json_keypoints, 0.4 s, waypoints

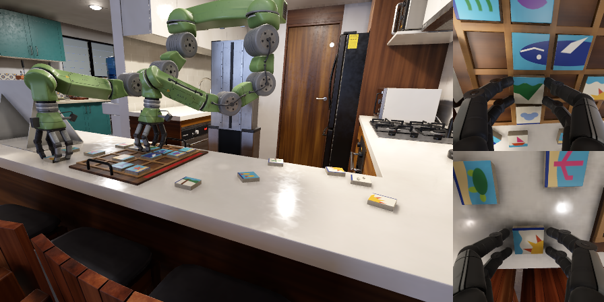R 650 -331 978, 0 0 -100, 0 100 0, 60, tips 18 -38 146, 18 38 146, -18 38 146, -18 -38 146. L 422 -112 990, 6 -5 -100, 100 0 6, 47, tips 18 32 146, 18 -31 146, -18 -31 146, -18 32 146. Base. Camera 1122 546 1225, -87 -42 -26, -44 90 2
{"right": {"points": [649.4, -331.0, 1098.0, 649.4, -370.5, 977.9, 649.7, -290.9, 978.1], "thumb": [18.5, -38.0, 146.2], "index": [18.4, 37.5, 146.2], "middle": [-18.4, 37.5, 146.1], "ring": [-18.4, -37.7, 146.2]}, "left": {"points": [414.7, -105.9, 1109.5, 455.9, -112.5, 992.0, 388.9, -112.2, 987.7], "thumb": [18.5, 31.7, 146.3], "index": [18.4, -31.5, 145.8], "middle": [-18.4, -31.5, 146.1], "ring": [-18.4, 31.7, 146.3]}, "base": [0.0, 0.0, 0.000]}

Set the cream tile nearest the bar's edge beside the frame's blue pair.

{"right": {"points": [649.4, -330.9, 1097.6, 649.5, -370.7, 977.5, 649.7, -290.6, 977.7], "thumb": [18.5, -38.2, 146.2], "index": [18.4, 37.9, 146.3], "middle": [-18.4, 37.9, 146.1], "ring": [-18.4, -38.0, 146.2]}, "left": {"points": [422.8, -112.2, 1106.2, 449.3, -114.1, 986.3, 396.8, -113.8, 986.2], "thumb": [18.5, 22.7, 144.0], "index": [18.4, -19.0, 143.2], "middle": [-18.4, -18.9, 143.4], "ring": [-18.4, 18.7, 143.5]}, "base": [0.0, 0.1, 0.000]}
